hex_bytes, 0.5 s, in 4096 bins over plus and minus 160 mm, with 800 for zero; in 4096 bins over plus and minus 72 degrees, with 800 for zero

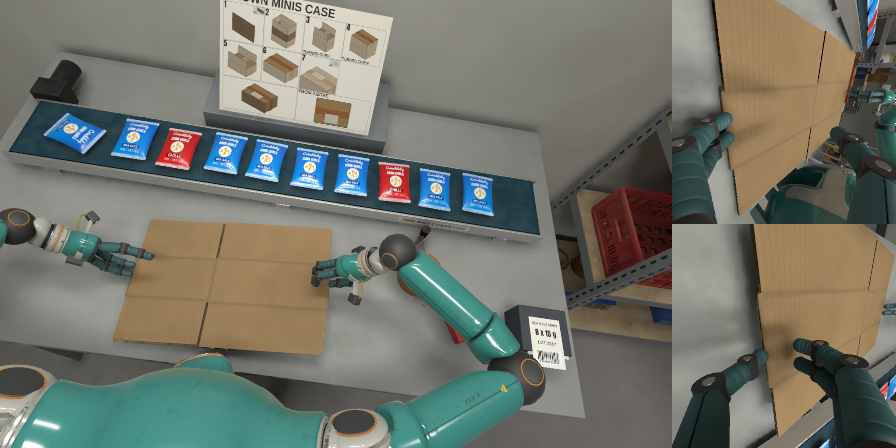R 76 882 307, -52 85 3, -85 -52 6, 27, tips 0 -26 147, 12 18 147, -12 18 147. L -359 897 339, 81 59 -5, 59 -81 -3, 107, tips 0 61 146, 12 -63 146, -12 -63 146. Base. Camera 1745, 10 88 46, 99 -11 0

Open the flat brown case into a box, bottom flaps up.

80AC7F6716D78027FFECD8008447EC80080080080080080080A7F07597397F980744380080080080082080780083480A800800800
